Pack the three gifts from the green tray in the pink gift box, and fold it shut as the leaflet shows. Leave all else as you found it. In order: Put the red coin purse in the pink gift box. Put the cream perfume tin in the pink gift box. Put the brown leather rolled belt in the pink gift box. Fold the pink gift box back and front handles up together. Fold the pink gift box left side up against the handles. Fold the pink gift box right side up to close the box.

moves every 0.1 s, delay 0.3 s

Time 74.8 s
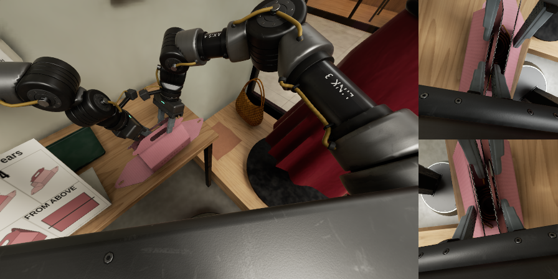C557 R456623341470590469428500569044e532539335 L445618334529590531572500431013e368537296

L500491488490499510500
L499500487491500509500
R500500500500500500490 L499506490492500507500
R500500500500500500490 L499510494495500504500
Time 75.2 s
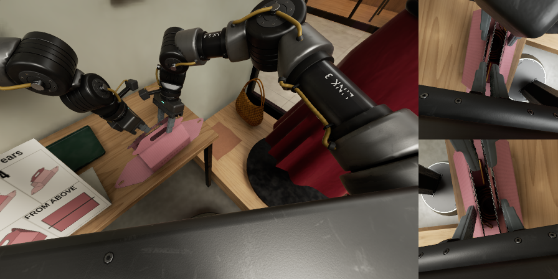C557 R456622341471590469428500569044e532539335 L445611331520596522572501431000e376527301

R500500500500500500490 L500511498
R500500500500500500490 L500510499e502504503
R500500499500500500490 L500509500
R500499499500500500492 L499508500
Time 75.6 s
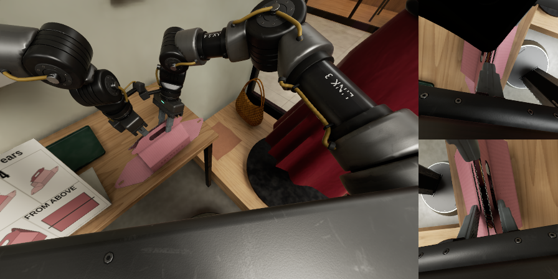C557 R456622341470590469428500569024e532539335 L444614328512598513572500431000e380527304

R500500500500500500495 L500507500
hold
R500498500500500500495
R500498500500500500490
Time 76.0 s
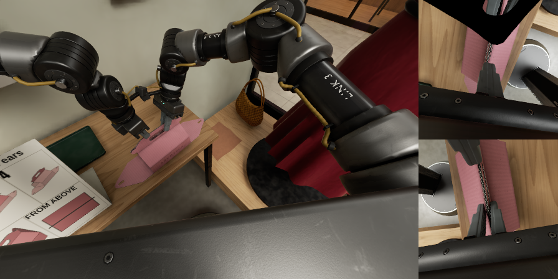C557 R456623341471591469428500569008e532539335 L444616328512598513572500431000e381528305

hold
hold
hold
hold
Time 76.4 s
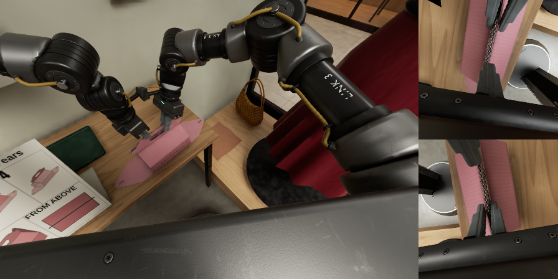C557 R456623341470591470428500569005e532539335 L444617328512598513572500431000e381528305

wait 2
L495492495499500501540
R501499500 L489483487498501502540
R502500498 L480479476498501503540
R503502497 L472483467497500503540
